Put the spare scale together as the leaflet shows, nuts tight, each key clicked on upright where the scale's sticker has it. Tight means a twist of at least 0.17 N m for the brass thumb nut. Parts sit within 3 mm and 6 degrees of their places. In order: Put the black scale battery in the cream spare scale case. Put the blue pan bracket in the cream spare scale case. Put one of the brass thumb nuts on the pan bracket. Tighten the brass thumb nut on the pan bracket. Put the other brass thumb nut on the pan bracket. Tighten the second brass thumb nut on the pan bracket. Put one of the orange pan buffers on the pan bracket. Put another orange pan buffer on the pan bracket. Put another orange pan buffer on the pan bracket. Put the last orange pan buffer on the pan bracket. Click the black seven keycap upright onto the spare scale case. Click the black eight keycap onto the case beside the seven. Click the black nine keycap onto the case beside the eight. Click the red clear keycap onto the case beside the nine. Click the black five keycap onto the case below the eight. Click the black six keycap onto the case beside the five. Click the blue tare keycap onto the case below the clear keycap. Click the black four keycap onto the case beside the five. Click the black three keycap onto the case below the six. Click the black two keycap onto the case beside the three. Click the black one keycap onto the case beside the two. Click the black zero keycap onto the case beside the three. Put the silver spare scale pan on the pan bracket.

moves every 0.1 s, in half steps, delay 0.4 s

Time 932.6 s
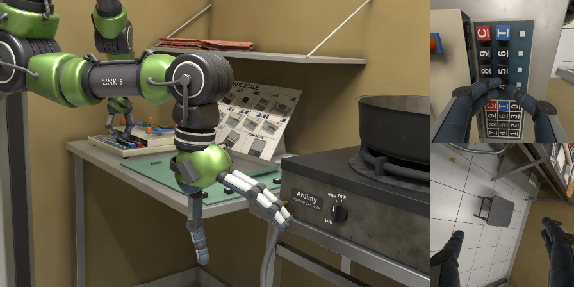C512 R511567410553581475573441465126t500425646i512574647m488574647e419511453 L413588676503600502418504443016t500518645i512486646m488484647e424499604

L614506381514454488500
L627522369516448486500
L634530362516444488500
L633530355511440489500
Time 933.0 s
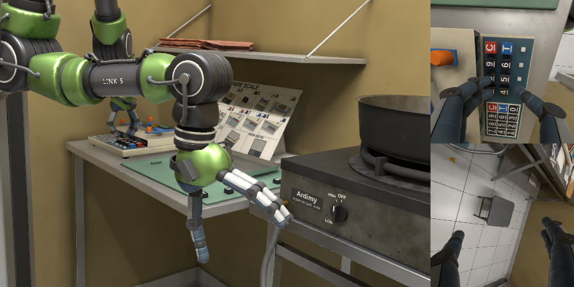C512 R511567410553581475573441465126t500425646i512574647m488574647e419511453 L420584668506600507425509435032t500525645i512475647m488478647e426506591

L631524351509438491500
L630518347503436494500
L630514345496436498500
L634506345490436499500
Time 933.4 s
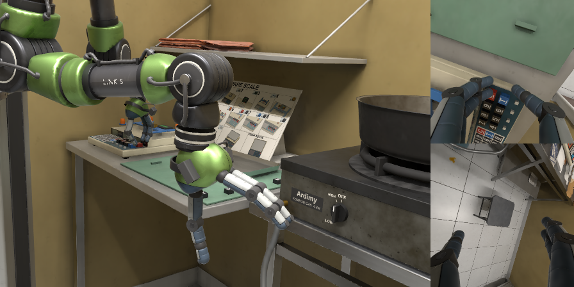C512 R511567410553581475573441465126t500425646i512574647m488574647e419511453 L437587651508598516444518419030t500524645i512477647m488478647e427512575

L636500346486436498500
L634492347482436498500
L630490349480436498500
L630486351480436498500
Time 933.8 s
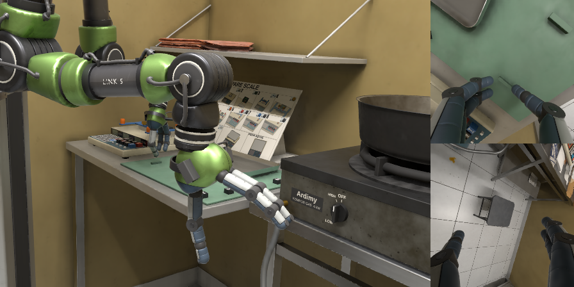C512 R511567410553581475573441465126t500425646i512574647m488574647e419511453 L460590626503598521478521405030t500524645i512477647m488478647e425515555

L634486349480436496500
L634486345483436494500
L632488343485436492500
L624496348485440492500
